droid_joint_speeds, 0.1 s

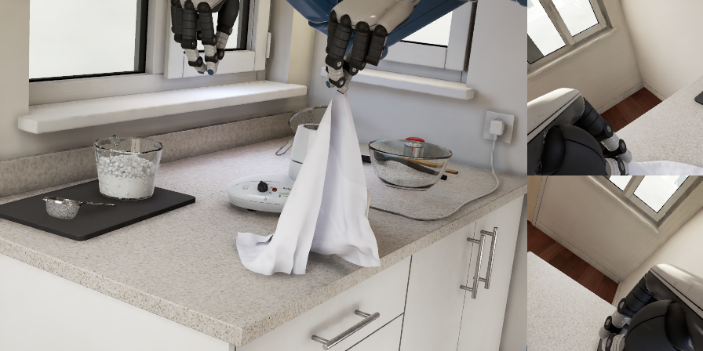R joints -43 48 67 123 75 -80 -5, 395 -697 339, 0 0 -100, 100 -3 0, 0, tips 20 58 177, 33 69 178, 9 73 178, -14 57 94, -30 56 85. L joints 79 -19 -89 106 42 -102 114, 399 -402 351, -3 -22 -98, -99 14 0, 0, tips 21 -59 177, 34 -69 178, 9 -70 178, -14 -61 79, -31 -60 72. Torso joints 620. Camera 1674 309 532, -81 -54 -24, -57 82 8

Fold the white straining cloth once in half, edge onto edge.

[0.00, 0.00, 0.00, 0.00, 0.00, 0.00, 0.00, 1.00, 0.000, 0.000, 0.000, 0.000, 0.000, 0.000, 0.000, 0.000, 0.000, 0.000, 0.000, 0.000, 0.000, 0.000, 0.000, 0.00, 0.00, 0.00, 0.00, 0.00, 0.00, 0.00, 1.00, 0.000, 0.000, 0.000, 0.000, 0.000, 0.000, 0.000, 0.000, 0.000, 0.000, 0.000, 0.000, 0.000, 0.000, 0.000, 0.000]
